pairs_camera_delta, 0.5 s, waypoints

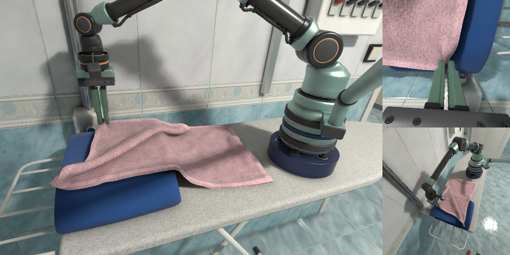R -235 -22 601, -5 88 47, -96 9 -25, 4. Camera 1244, 5 -88 -47

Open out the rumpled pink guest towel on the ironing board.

position x=-38 y=-15 z=-8 rotation rx=+0.1 ry=-1.6 rz=-0.1 grip=-4
